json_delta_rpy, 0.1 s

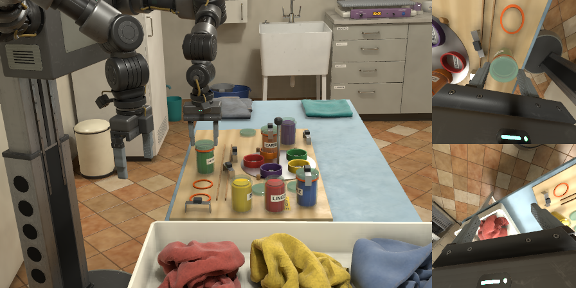R 500 -397 1067, 0 0 -100, 0 100 0, 110. L 495 22 963, 0 0 -100, -96 -27 0, 59. Base. Camera 1059 -1341 1522, -34 87 -36, 94 35 -4

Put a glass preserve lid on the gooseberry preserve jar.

{"left": {"grip": 0.65}}
